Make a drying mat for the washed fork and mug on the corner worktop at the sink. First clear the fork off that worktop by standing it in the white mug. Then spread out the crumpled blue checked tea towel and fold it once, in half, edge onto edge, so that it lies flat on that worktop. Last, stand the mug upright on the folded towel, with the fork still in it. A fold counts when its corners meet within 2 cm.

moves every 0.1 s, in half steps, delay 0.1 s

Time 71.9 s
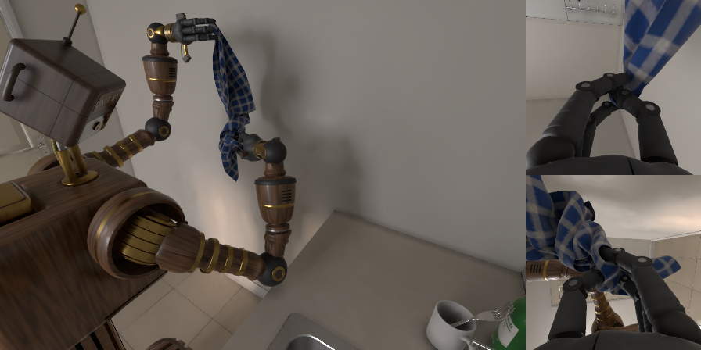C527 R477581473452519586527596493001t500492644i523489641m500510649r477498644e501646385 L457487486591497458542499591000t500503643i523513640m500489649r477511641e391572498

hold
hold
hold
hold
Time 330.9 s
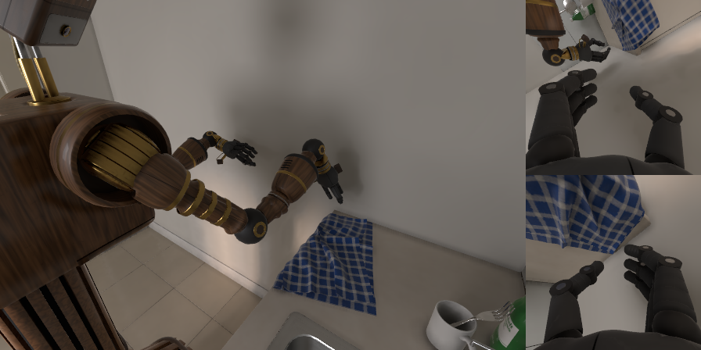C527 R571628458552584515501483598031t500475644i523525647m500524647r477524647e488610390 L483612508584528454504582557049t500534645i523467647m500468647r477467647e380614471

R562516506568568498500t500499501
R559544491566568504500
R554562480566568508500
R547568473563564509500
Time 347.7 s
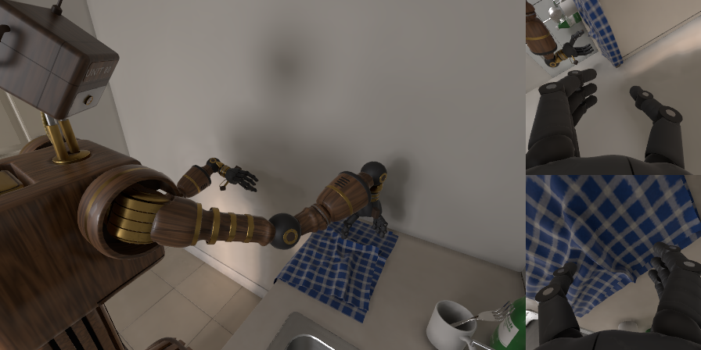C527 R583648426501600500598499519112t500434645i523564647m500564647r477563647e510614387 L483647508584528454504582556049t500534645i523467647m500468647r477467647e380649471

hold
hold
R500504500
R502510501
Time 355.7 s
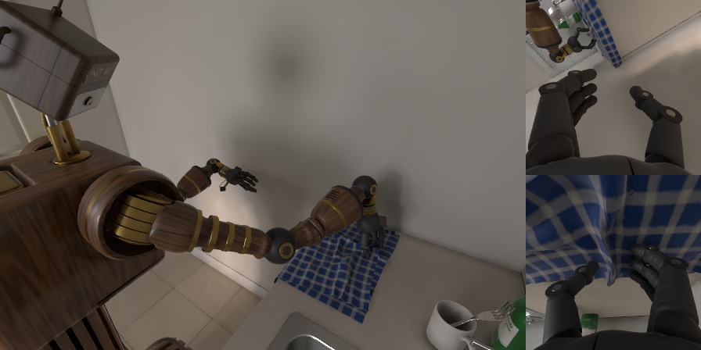C527 R589659417520597484562500578044t500470644i523532646m500532646r477532646e507623383 L483647508584528454504582556049t500534645i523467647m500468647r477467647e380649471

Rt500506499i500496500m500497500r500497500
Rt500497501i500498500m500499501
Rt500500501i500497500m500497500r500496500
Rt500501500i500499500m500499500r500499500
Rt500508498i500496499m500497499r500497499
Rt500501500i500499500m500499500r500499500
Rt500505499i500497500m500496500r500496500
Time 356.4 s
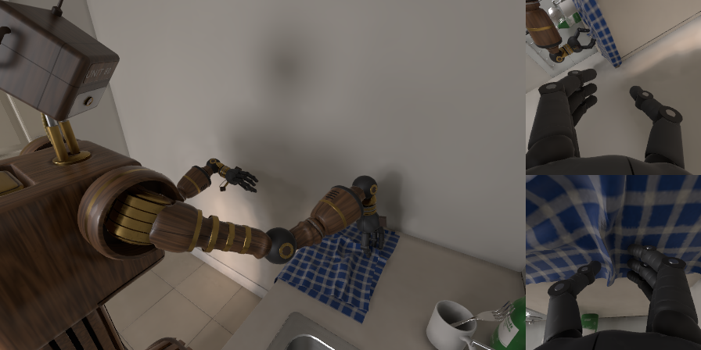C527 R589659417520597484562500578035t500475644i523528646m500528646r477527646e507623383 L483647508584528454504582556049t500534645i523467647m500468647r477467647e380649471

Rt500499502m500498501r500498501
Rt500500501i500496500m500496500r500497500
Rt500505499r500497499
Rt500502500m500497500r500497500
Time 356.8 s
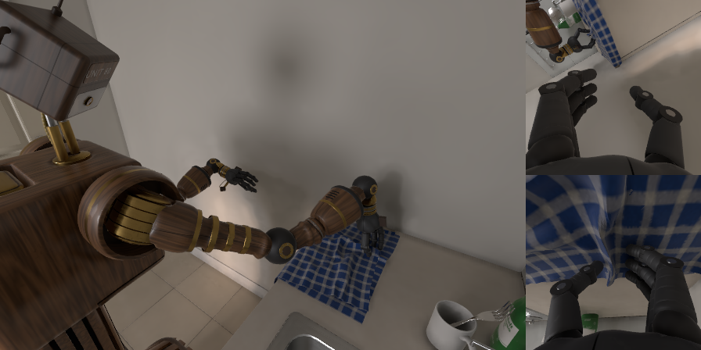C527 R589659417520597484562500578032t500475645i523525646m500525647r477525646e507623383 L483647508584528454504582556049t500534645i523467647m500468647r477467647e380649471

Ri500496500m500496500r500496500
Rt500504499i500498500r500498500
Rt500500501m500498500r500498500
Rt500504500i500499500m500498500
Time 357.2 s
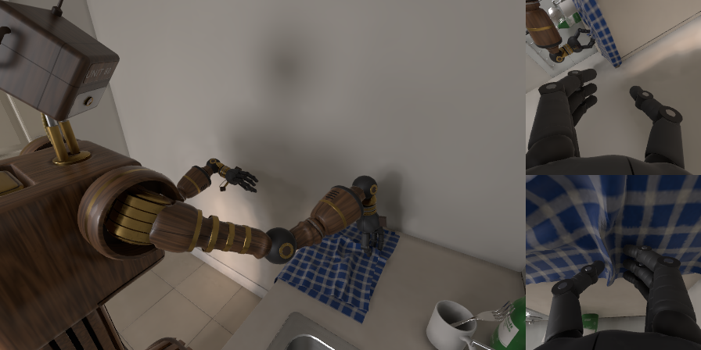C527 R589659417520597484562500578025t500479644i523522646m500521646r477521646e507623383 L483647508584528454504582556049t500534645i523467647m500468647r477467647e380649471

Rt500509497i500495499m500495499r500495499
Rt500501500i500496500m500497500r500497500
Rt500501500i500500501m500499500r500499500
Rt500505499i500498500m500497500r500497500
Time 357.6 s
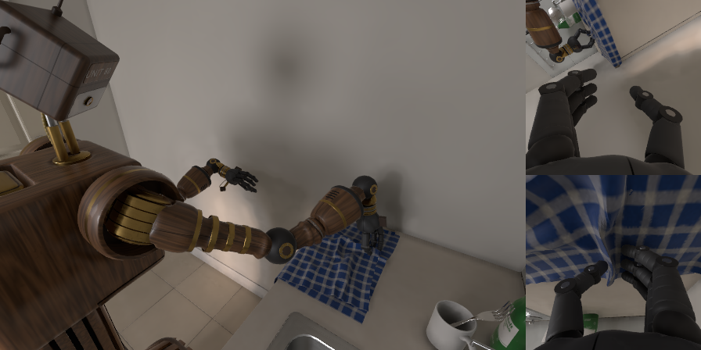C527 R589659417520597484562500578018t500483644i523519646m500518646r477518646e507623383 L483647508584528454504582556049t500534645i523467647m500468647r477467647e380649471

Rt500501502i500496501r500497501
Rt500502500i500498500m500498500r500498500
Rt500509496i500494498m500494498r500495498
Rt500501500i500499500m500500501r500499500
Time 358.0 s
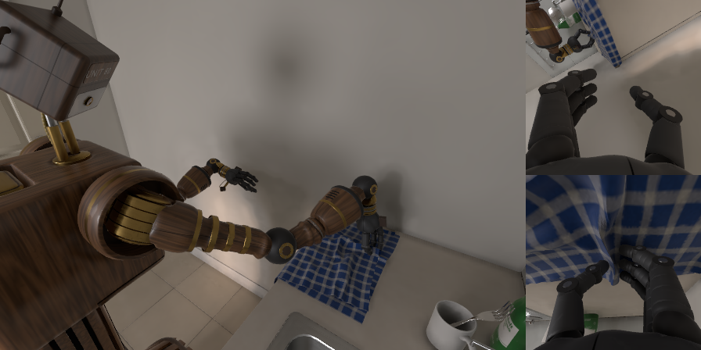C527 R589659417520597484562500578012t500486644i523516646m500515646r477515646e507623383 L483647508584528454504582556049t500534645i523467647m500468647r477467647e380649471

Rt500504499i500497499m500498500r500498500
Rt500505498i500496499m500498499r500497499
Rt500513494i500492497m500492497r500492497
Rt500515493i500491497m500491497r500491497
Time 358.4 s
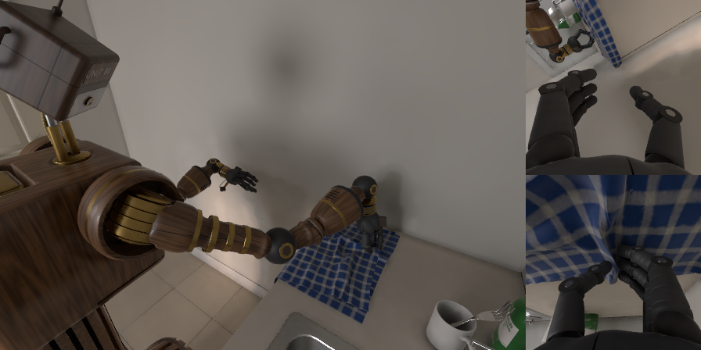C527 R589659417520597484562500578002t500492641i523512645m500512645r477512645e507623383 L483647508584528454504582556049t500534645i523467647m500468647r477467647e380649471

hold
Rt500511495i500495499m500492497r500495499
Ri500496499m500491497r500496499
Rt500510495m500490496
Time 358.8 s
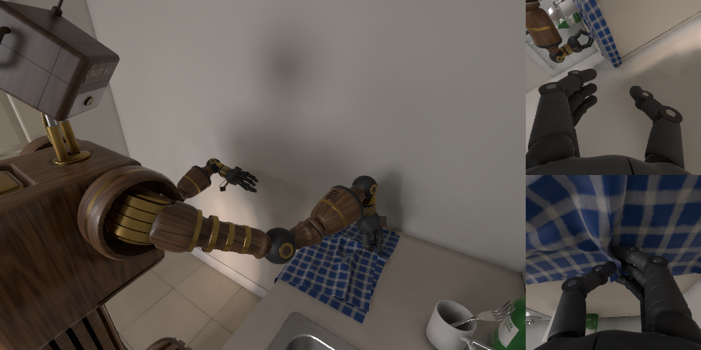C527 R589659417520597484562500578000t500496640i523506643m500513646r477504643e507623383 L483647508584528454504582556049t500534645i523467647m500468647r477467647e380649471

Rt500510495i500497499
Rm500489496r500498500
Rt500510495
Ri500497500
R501498498t500511495
R504498495m500488496
R507496490i500497499m500487496r500499500
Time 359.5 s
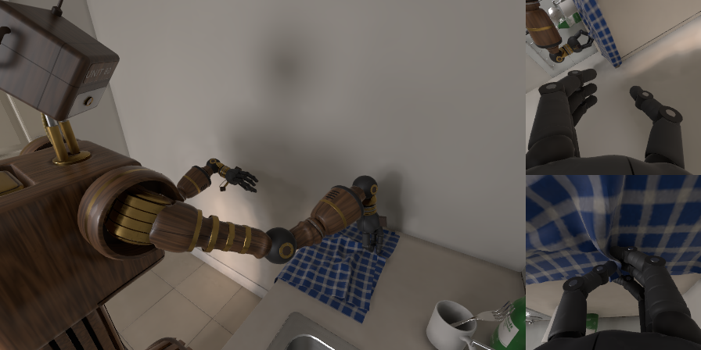C527 R590659417520597484562500578000t500497641i523504644m500514646r477502643e507623383 L483647508584528454504582556049t500534645i523467647m500468647r477467647e380649471

R509496487t500511494i500497499r500498500
R509496487t500511494i500496499m500486496
R511496488t500512494
R509494491m500485495
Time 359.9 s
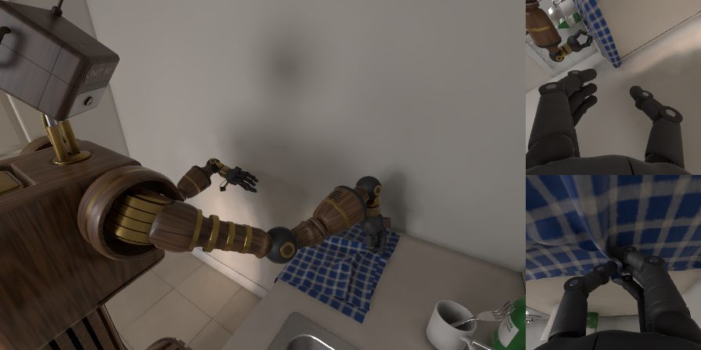C527 R592658414520597484562500578000t500497641i523503644m500514647r477501643e508621382 L483647508584528454504582557049t500534645i523467647m500468647r477467647e380649471

R505496494r500498500
Rt500512493i500496498m500484494r500498499
hold
Rt500513493
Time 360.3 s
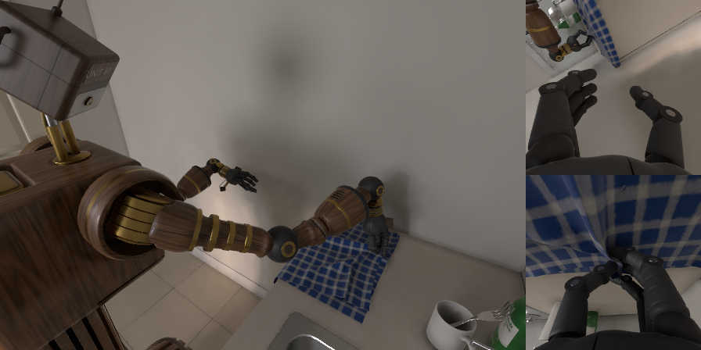C527 R593658413520597484562500578000t500497641i523502643m500514647r477499642e508621382 L483647508584528454504582557049t500534645i523467647m500468647r477467647e380649471

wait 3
Rt500512493i500497499
Rt500506497i500501500m500487496r500504502
R500502500t500494501i500507502m500494498r500511504
Rt500489503i500510503m500498499r500513504
Rt500484503i500514503m500503499r500514503
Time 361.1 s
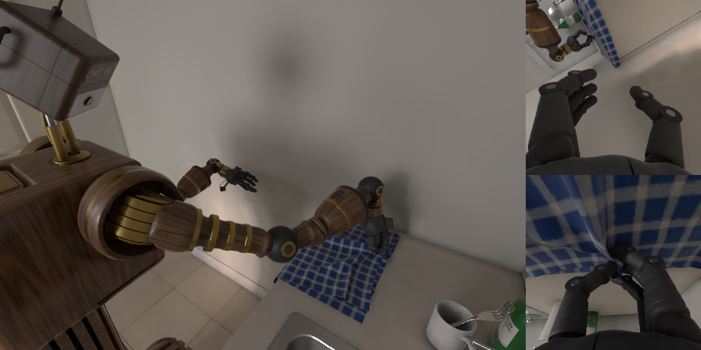C527 R593658414520597484562500578000t500496642i523506644m500513648r477504644e508621382 L483647508584528454504582556049t500534645i523467647m500468647r477467647e380649471

Rt500484503i500509502r500510502
Rt500491502m500504500r500506501
Rt500497500
hold
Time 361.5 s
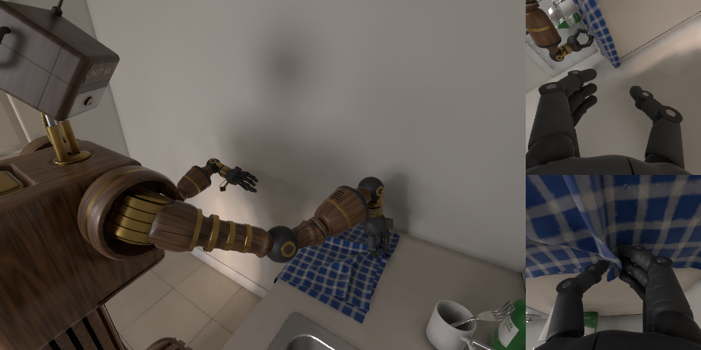C527 R593658414520597484562500578017t500481645i523516647m500516647r477516647e508621382 L483647508584528454504582556049t500534645i523467647m500468647r477467647e380649471

R498498499500502500500t500497500i500504500m500504500r500504500
R498494499
R500486500502506501500i500504500r500504500
R499476502504510501500t500495500i500505500m500504500r500505500
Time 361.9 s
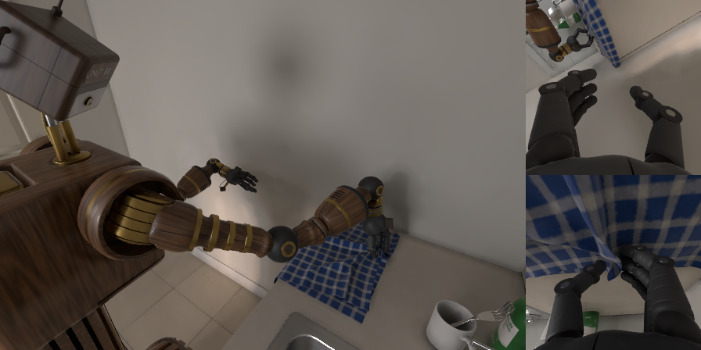C527 R593657414519597484564500577023t500479645i523519647m500520647r477519647e508620383 L483647508584528454504582557049t500534645i523467647m500468647r477467647e380649471

R496470505506514502500t500496500i500503500
R495474511508522506500t500494500i500506500m500506500r500506500
R493484517510526507500t500497500i500503500m500503500r500503500
R490492520510528507500t500489500i500510500m500510500r500510500
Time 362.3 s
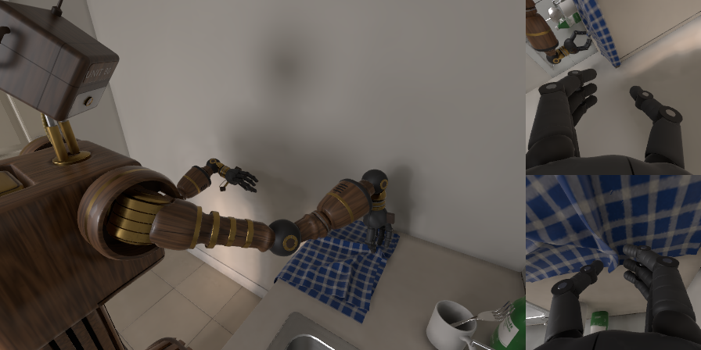C527 R592652416514598488575498566032t500474645i523524647m500524647r477525647e510615385 L483647508584528454504582557049t500534645i523467647m500468647r477467647e380649471

R490496520510530507500t500482500i500517500m500517500r500517500
R490496520511532505500t500475500i500524500m500524500r500524500
R489498522512532507500t500472500i500528500m500528500r500527500
R490498520511528505500t500475499i500525499m500524499r500524499
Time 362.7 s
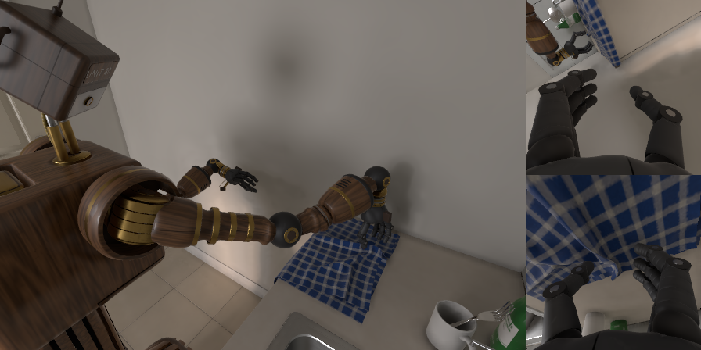C527 R589651421506600494589498545075t500453646i523547648m500547647r477547647e510611388 L483647508584528454504582557049t500534645i523467647m500468647r477467647e380649471

R491498519511526505500m500517499r500517499
R493498517508522506500t500489499
R493498512506518505500
R495498506505512504500m500501500r500501500
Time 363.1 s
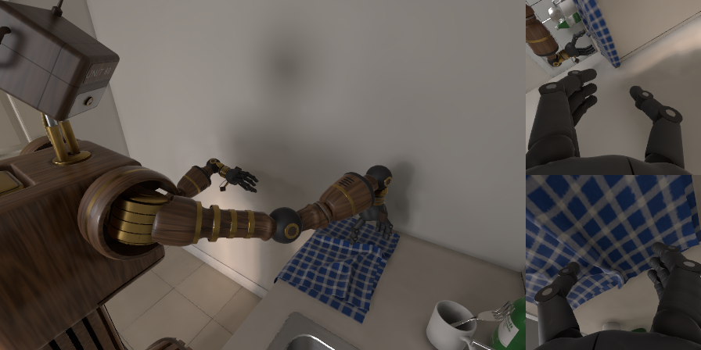C527 R587651425501600499596499529108t500437645i523563647m500563647r477563647e511610389 L483647508584528454504582556049t500534645i523467647m500468647r477467647e380649471

R498498503502506501500
hold
R499498502501502498500
hold
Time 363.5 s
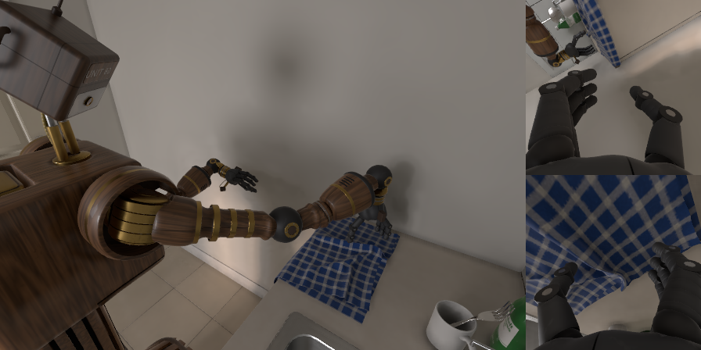C527 R587651425501600500597499526110t500435645i523563646m500563647r477563647e511610389 L483647508584528454504582556049t500534645i523467647m500468647r477467647e380649471

R500500497
Ri500501500
R500504497500498500500
R498510499500496500500
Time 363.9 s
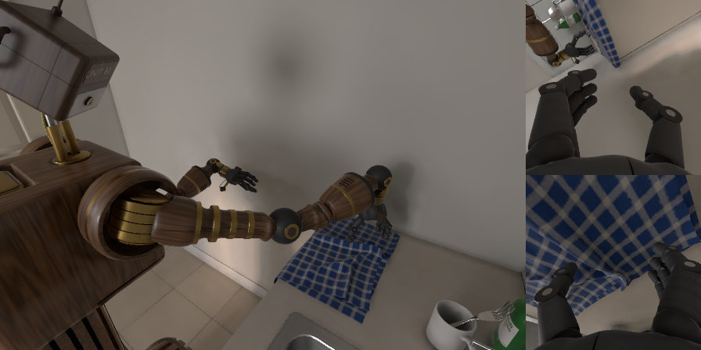C527 R587651425501600501597499526110t500435645i523563646m500563647r477563647e511610389 L483647508584528454504582557049t500534645i523467647m500468647r477467647e380649471

R500520497500496500500
R501530496500494500500
R501534496
R500532497501498498500
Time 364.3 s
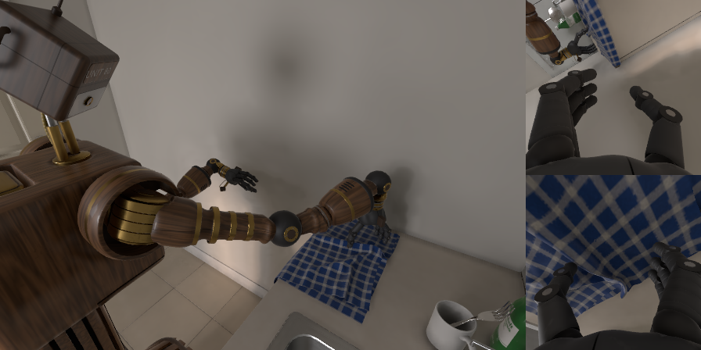C527 R587657424501600500596499529111t500435645i523564646m500563647r477563647e510612388 L483647508584528454504582557049t500534645i523467647m500468647r477467647e380649471

R497524500
R498512499
R498504499
R500504500t500497500i500502500m500503500r500503500
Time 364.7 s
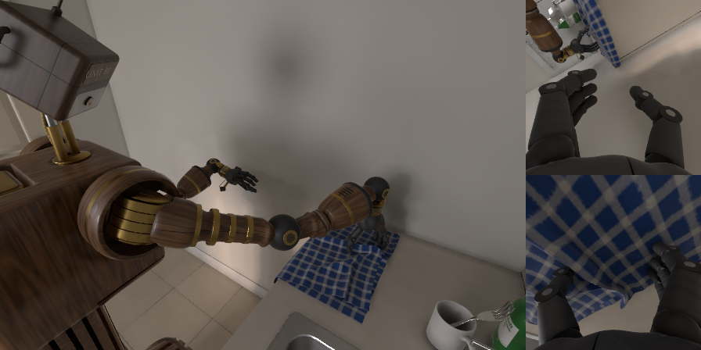C527 R587660424502600501595498530111t500435645i523564646m500563647r477563647e510614387 L483647508584528454504582557049t500534645i523467647m500468647r477467647e380649471

R502504501
R503504502t500495500i500503500m500504500r500504500
R506504502500498500500t500495500i500503500m500503500r500503500
R506504502t500495500i500503500
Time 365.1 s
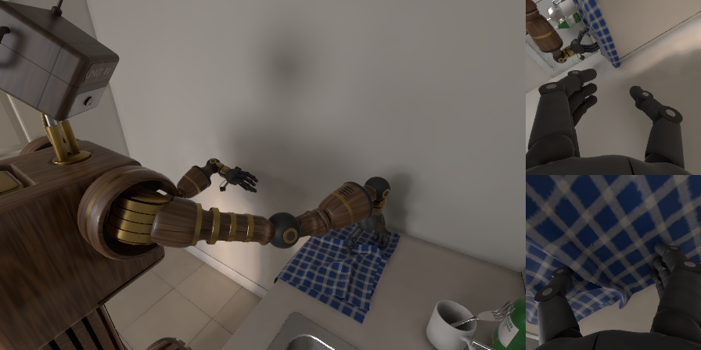C527 R588661425501600501595499530119t500430645i523567646m500568646r477567646e510612389 L483647508584528454504582557049t500534645i523467647m500468647r477467647e380649471

R506502502t500494500i500504500m500503500r500504500
R504502501r500504500
R504504501t500494499i500504500m500504500r500507500
R504504501t500497499m500503500
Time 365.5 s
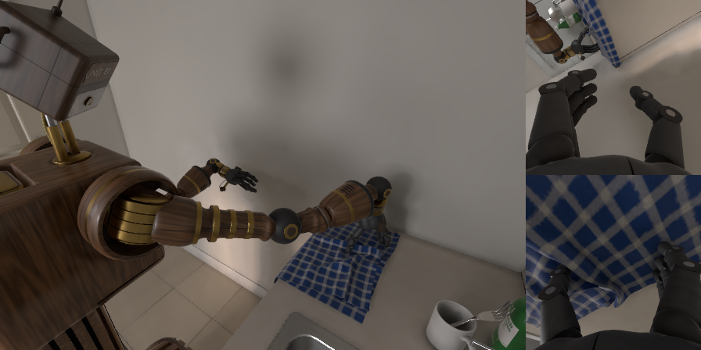C527 R589661425501600501595499531126t500425644i523571646m500571646r477572647e510610390 L483647508584528454504582557049t500534645i523467647m500468647r477467647e380649471

R504502501t500499500r500505499
Rt500501501
Rt500502501
Rr500501500
R500502500t500504501r500499500
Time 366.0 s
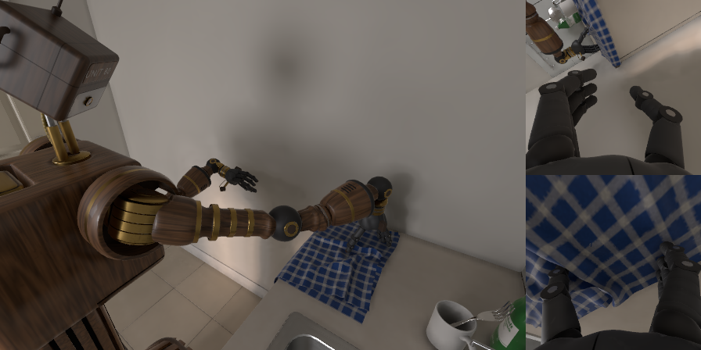C527 R589661425501600501595499531126t500423644i523573646m500573646r477576646e510609390 L483647508584528454504582557049t500534645i523467647m500468647r477467647e380649471

Rt500504502r500498501
Rt500503502i500501501m500501501
R501500498
R501494498i500501500
R500486497501500496500m500499500
R496478495502500494500t500503501i500497500m500497500r500497500
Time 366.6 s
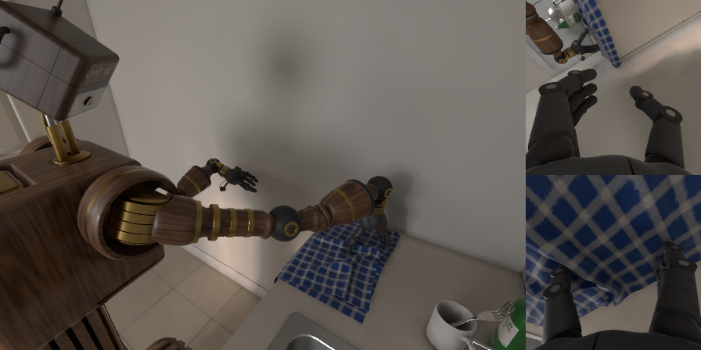C527 R589660425501600501595499531126t500425646i523574647m500575647r477575647e510611389 L483647508584528454504582556049t500534645i523467647m500468647r477467647e380649471

R493470490502500494500t500507502i500496501m500496501r500495501
R492466484502502494500t500502499i500497500m500498500r500497500
R486472472502506494500t500501498i500497499m500497499r500497499
R480478460502510494500t500500498i500497499m500497499r500497499
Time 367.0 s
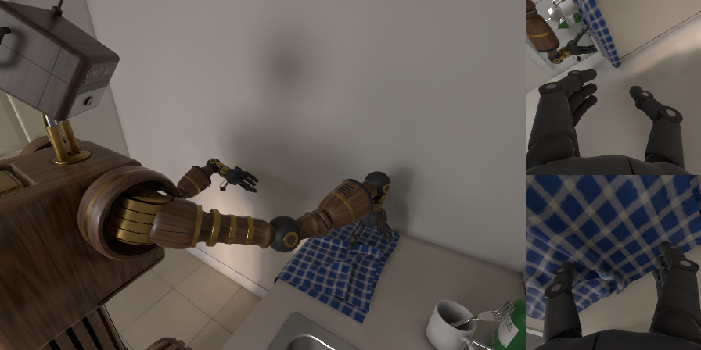C527 R588653422507600502595493529123t500430647i523570647m500571648r477570647e510617381 L483647508584528454504582556049t500534645i523467647m500468647r477467647e380649471

R473482448503512492500t500502498i500496499m500497499r500496499
R470484439503514492500t500503500i500495500m500496500r500495500
R468486435502514494500t500504500i500495500m500495500r500495500
R467490436501514496500t500504500i500495500m500495500r500495500
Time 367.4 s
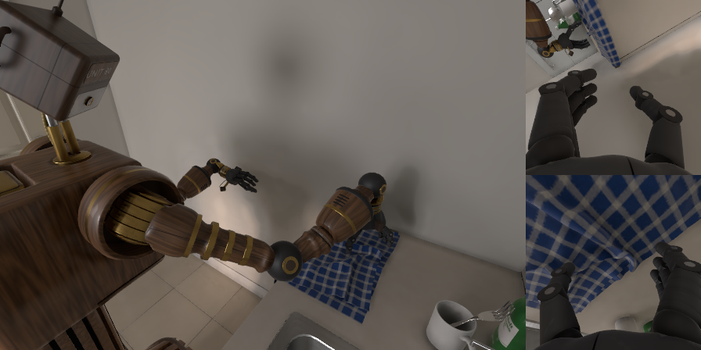C527 R582650410514599503597486520116t500432645i523565646m500566647r477565647e508624360 L483647508584528454504582556049t500534645i523467647m500468647r477467647e380649471

R469498438499514502500m500496500
R470506439499514509500t500503500
R472512437499514512500t500500501i500499500
R473516438499514512500t500505502i500496501m500497501r500497501
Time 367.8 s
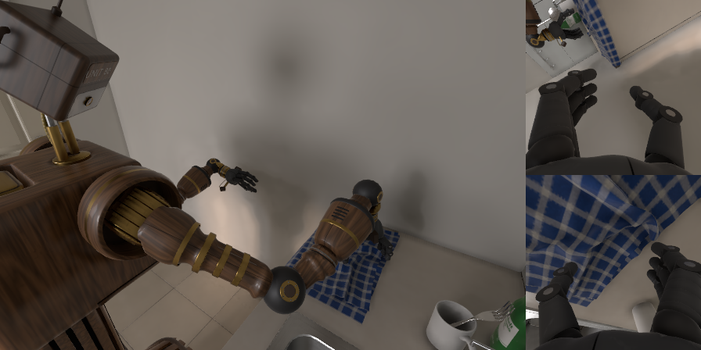C527 R575650397512599500599488510108t500436645i523561646m500561647r477561647e507619340 L483647508584528454504582556049t500534645i523467647m500468647r477467647e380649471

R475516442497514510500t500502500i500500501m500499500r500501500
R478518452497512510500t500504500i500498500m500498500r500498500
R484522468497506510500t500500499i500502500m500501500r500501500
R490526480499502509500t500499499
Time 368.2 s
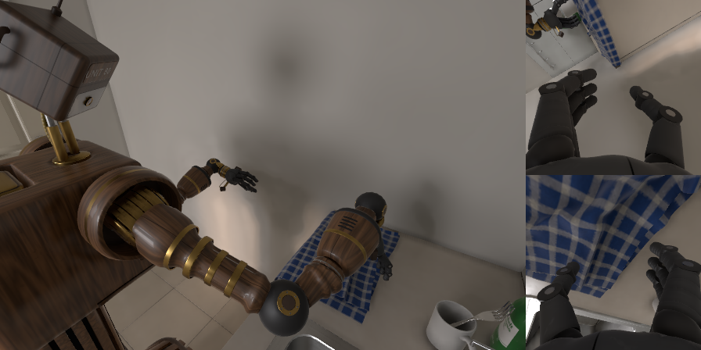C527 R570654385504600497600496501103t500439646i523559647m500560647r477560647e505612328 L483647508584528454504582557049t500534645i523467647m500468647r477467647e380649471

R494528488m500501500
R496524492499500504500
R498516496
R498508499
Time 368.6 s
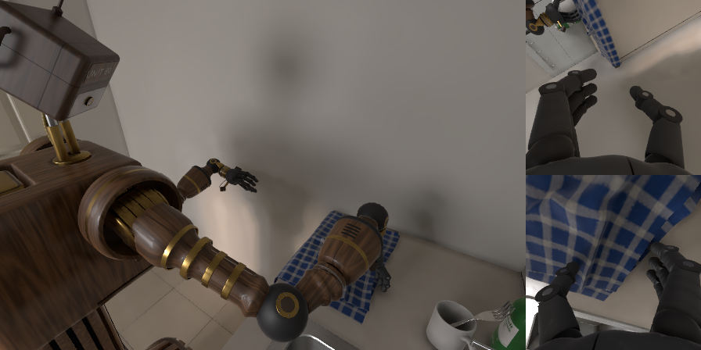C527 R568660383500600497600500500105t500437645i523561647m500561647r477561647e505613328 L483647508584528454504582557049t500534645i523467647m500468647r477467647e380649471

R498504499
hold
Ri500499500
hold
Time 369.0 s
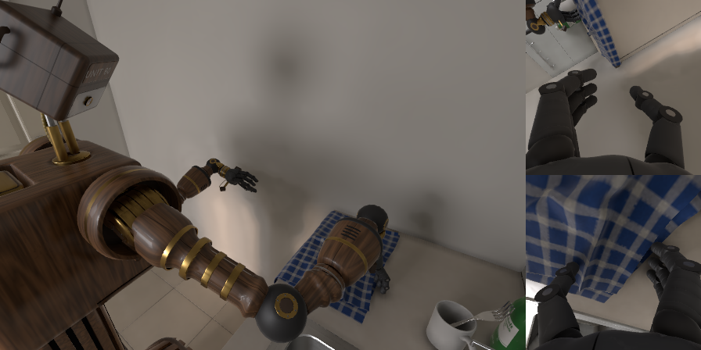C527 R568661382500600497600500500105t500437645i523562647m500561647r477561647e505613327 L483647508584528454504582556049t500534645i523467647m500468647r477467647e380649471

hold
Ri500499500
R500504500t500497500i500502500m500503500r500503500
R498504499
R494502498t500494500i500504500m500505500r500504500
R494502498500498500500t500494500i500505500r500503500
R494502498t500494500i500505500m500503500r500503500
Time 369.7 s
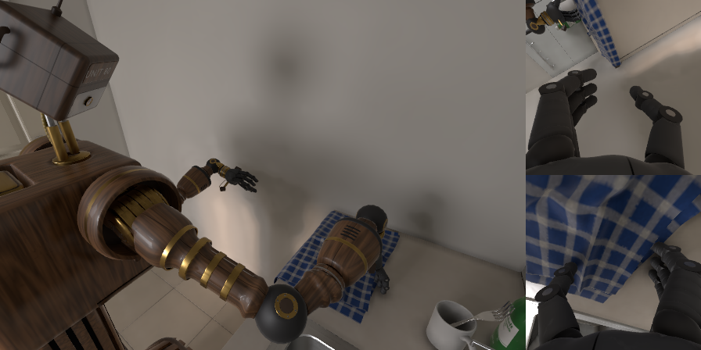C527 R567661382501600497600499501115t500433645i523565646m500565647r477565647e504612326 L483647508584528454504582556049t500534645i523467647m500468647r477467647e380649471

R494502498500498500500t500493499i500507500m500504500r500504500
R494502498500498500500t500494499
R494502498500498500500t500493498i500507500m500504500r500504500
R494502498500498500500t500494498i500505499m500503500r500504500
